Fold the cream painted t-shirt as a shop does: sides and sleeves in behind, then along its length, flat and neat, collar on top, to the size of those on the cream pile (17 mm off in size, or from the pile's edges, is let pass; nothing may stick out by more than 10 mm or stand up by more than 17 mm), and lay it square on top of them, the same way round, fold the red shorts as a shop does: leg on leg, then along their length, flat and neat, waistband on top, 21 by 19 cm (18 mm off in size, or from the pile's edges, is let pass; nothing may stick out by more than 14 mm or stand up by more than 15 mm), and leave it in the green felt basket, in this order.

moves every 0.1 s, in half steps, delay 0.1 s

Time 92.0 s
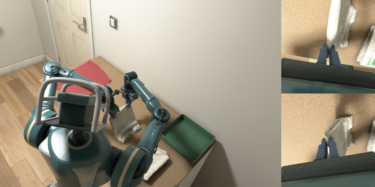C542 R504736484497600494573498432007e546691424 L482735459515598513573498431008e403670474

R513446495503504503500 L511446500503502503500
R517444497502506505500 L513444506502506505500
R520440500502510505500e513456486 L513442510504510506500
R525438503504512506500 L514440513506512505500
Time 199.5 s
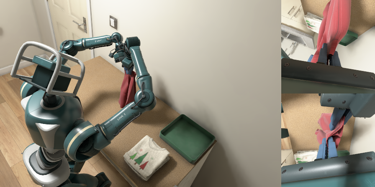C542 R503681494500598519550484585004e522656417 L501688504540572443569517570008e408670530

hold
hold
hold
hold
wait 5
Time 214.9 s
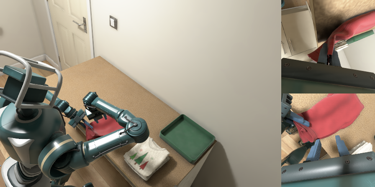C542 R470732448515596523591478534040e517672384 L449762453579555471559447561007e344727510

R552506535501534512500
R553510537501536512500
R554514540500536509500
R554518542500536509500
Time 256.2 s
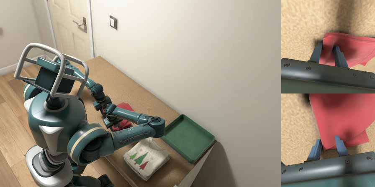C542 R484771464508598519582483555033e539695411 L468770491526596492582482555028e391706535

R505500502500500500490 L506500505
R504502502501500498491
R502502501500500500490
R500500500500500500493
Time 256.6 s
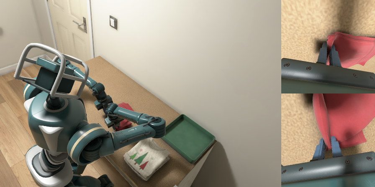C542 R485770465508598520582482555015e539695411 L469770492525596492582483555008e392706535

R500502500500500500493
R500502500500500500494
R500502500500500500494
R500502500500500500494
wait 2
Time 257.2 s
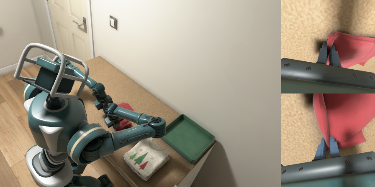C542 R485770465508598520582482555012e539695411 L469770492525596492582483555008e392706535

R505488502 L505488504501500498500
R509474504501500498500 L508476506
R511466505 L509468509501500498500
R513462506501500498500 L509464509503500499500
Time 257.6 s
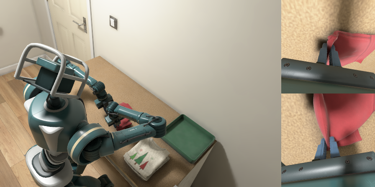C542 R487766465508598520582482554011e540693410 L470766493526596492582482555008e392705535

R514458508502500496500 L513460510503500497500
R517458510 L515460511
R519456511501498498500 L517460512501500498500e505474502
R523456513502498496500 L518458513502500496500
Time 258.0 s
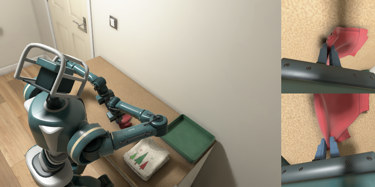C542 R490757467510597521581480554011e540688408 L473758495528596494582480554008e393701535

R526456514502498496500 L519458515502498496500
R527456517501498498500e502472486 L523456517501496498500
R530454520501496498500e499468488 L527456519503496499500
R534456522501496498500e499474488 L529456522503496499500
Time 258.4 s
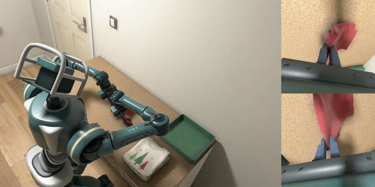C542 R496748471511597523580478556011e541682405 L478748498530595495580478556008e395696535

R538456524502496496500e501482487 L531456523501496498500
R540454527 L533456524502496496500
R541454525502498496500 L535456525503496497500
R541456525503496497500 L536456523503496497500
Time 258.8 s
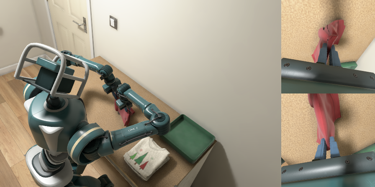C542 R504738477512596524578476558011e541678403 L485739503531595497578476558008e399692535

R542456523503494497500 L536456523
R542456523502494496500 L536456523502496496500
R543458522502494496500 L535456520502492496500
R543460522502492496500 L534458518503490497500
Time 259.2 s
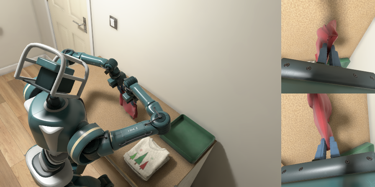C542 R512728482513596526575473560011e540675401 L493729508533594499576474560008e404688534

R542460519503492497500 L534458518503490497500
R540462518504492495500 L534462518504492495500
R540464518502492495500 L533462515504492495500
R538466517502494496500 L533464515503490497500
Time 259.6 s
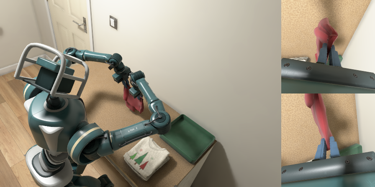C542 R521720487513595529571470564011e540673400 L500720512535594503571471564008e410683532

R538468517503494497500 L531466514503490497500
R537472515503494497500 L530470511503492497500
R535474514502494496500 L528470511503494497500
R531476514502494496500 L528472511503494497500
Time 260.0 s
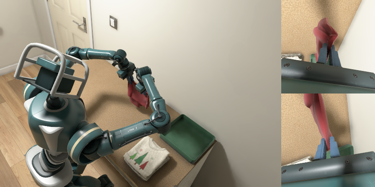C542 R529713490513594531567468567011e540672400 L507713514536593507567468567008e416679529

R529476513502494496500 L526474512503492497500
R526480510503496497500 L523478508
R517488506 L514486504501496498500
R508496501501498498500
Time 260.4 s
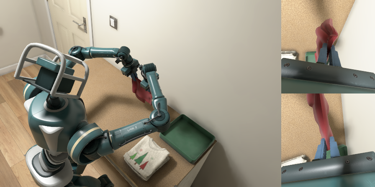C542 R535709493514593534564466569011e539671401 L512708516537592510564466569008e421676526

R500500500
hold
hold
hold
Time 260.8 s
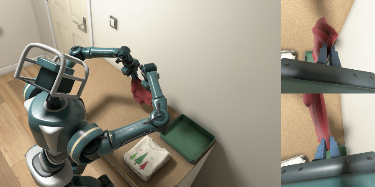C542 R535708493514593534563465570011e539671401 L513708516538592511563466570008e421676526

hold
hold
hold
hold
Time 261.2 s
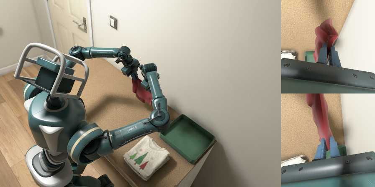C542 R535709493514593534563465570011e539671401 L513708516538592511563466570008e421676526

hold
hold
hold
hold
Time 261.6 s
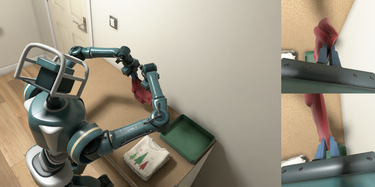C542 R535709493514593534563465570011e539671401 L513708516538592511563466570008e421676526

hold
hold
hold
hold
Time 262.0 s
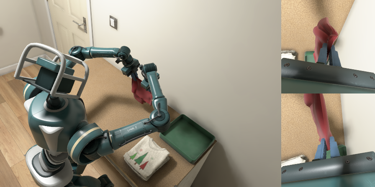C542 R535709493514593534563465570011e539671401 L513708516538592511563466570008e421676526

hold
hold
hold
hold
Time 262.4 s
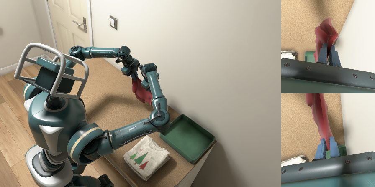C542 R535709493514593534563465570011e539671401 L513708516538592511563466570008e421676526

hold
hold
hold
hold
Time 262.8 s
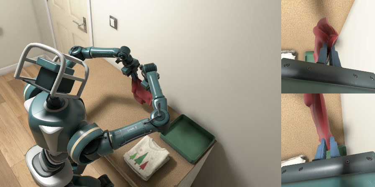C542 R535709493514593534563465570011e539671401 L513708516538592511563466570008e421676526

hold
hold
hold
hold
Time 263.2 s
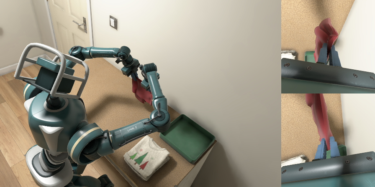C542 R535709493514593534563465570011e539671401 L513708516538592511563466570008e421676526

hold
hold
hold
hold
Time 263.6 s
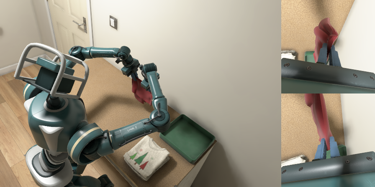C542 R535709493514593534563465570011e539671401 L513708516538592511563466570008e421676526

hold
hold
hold
hold
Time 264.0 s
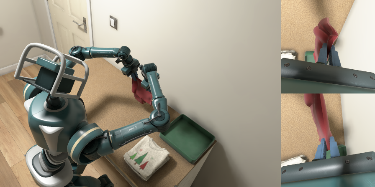C542 R535709493514593534563465570011e539671401 L513708516538592511563466570008e421676526

hold
B500499500
B500496499
B500492499
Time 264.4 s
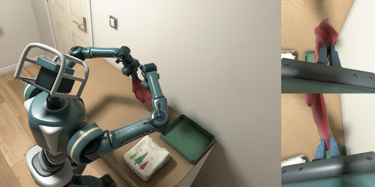C542 R536709493514593534563465570011e539671401 L513708516538592511563466570008e422676526

B500487498
B501482497
B502478496
B502475496
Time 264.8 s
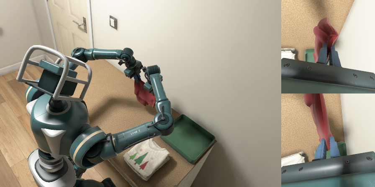C542 R541708488514593534563465569011e543671397 L518708511538592510564466569008e426676522

B502472495
B501469495
B502467495
B502465494
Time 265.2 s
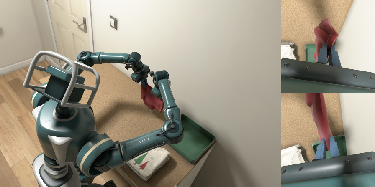C542 R553709476515593533565465568011e555671384 L531708499538592510565466568008e440676511

B502464494
B502463494
B502462494
B502462494
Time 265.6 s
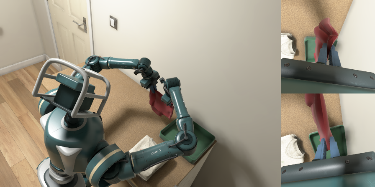C542 R565709464515593533566465567011e564671374 L543708488538592509566466567008e451676503

B502464494
B502466494
B502468494
B502469495
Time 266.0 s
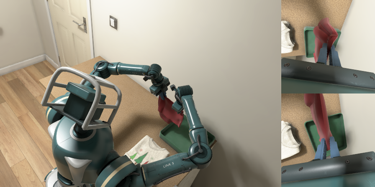C542 R578709451516593533567465566011e575671361 L556708476538592509567466566008e464676492

B502472496
B502476496
B501480496
B501484497
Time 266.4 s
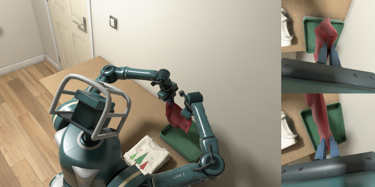C542 R587709441516593533568465565011e584671351 L566708466538592508568466565008e475676483

B501488498
B501492499
hold
hold
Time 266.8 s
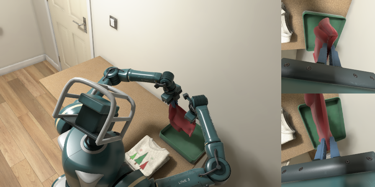C542 R591709437516593533568465564011e588671346 L570708462538592508568466565008e480676479

hold
L500500500
hold
hold
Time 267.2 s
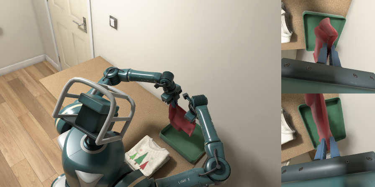C542 R591709438517593532568465565011e587671346 L570708462538592508568466565008e480676479

hold
hold
R500500500
hold
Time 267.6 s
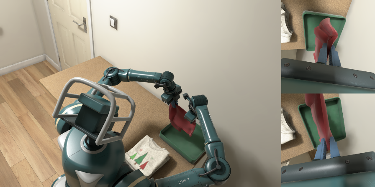C542 R591709438517593532568465565011e588671346 L570708462538592508568466565008e480676479

R502500501501500498500 L502498501501500498500
R511500505504500495500 L509498504505500494500
R521500507510498492500 L516498507509498489500
R528500511513498486500 L525500509513498486500
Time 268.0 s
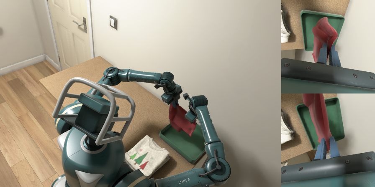C542 R592709439519592535567462564011e588671346 L571708463541591510567462564008e480676479

R532500512515498482500 L528498511516498485500
R534500513517498481500 L530498511516498483500
R536498512519500482500 L532496512517498481500
R537498515517500481500 L533498510518498480500
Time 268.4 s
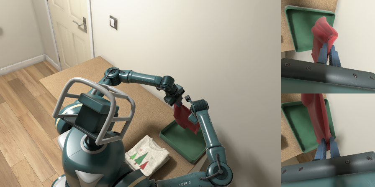C542 R599709441529584546560447559011e589673342 L578707465551584521561448560008e481676479

R537498515517498481500 L532498512520498480500
R534498513516498483500 L530498511517498481500
R531498510516498483500 L528496511515498482500
R529498509514500484500 L525496509514498484500
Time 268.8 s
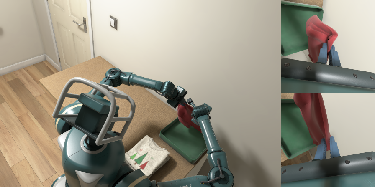C542 R607708445538573556552433552011e590676339 L585707468561572532552433552008e482677478

R523498508509500489500 L518498508512498488500
R514500504505500494500 L509498504
L502498501
hold
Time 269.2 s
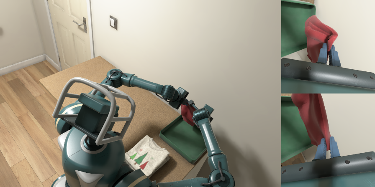C542 R611708446543567561547426548011e591678337 L588707469566566537547426548008e483678477

hold
hold
hold
hold
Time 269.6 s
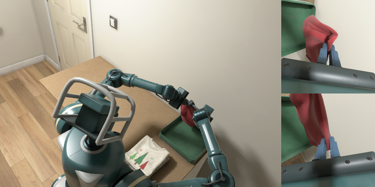C542 R610708446543567561547426548011e591678337 L588707469566566537547426548008e483678477

hold
hold
hold
hold
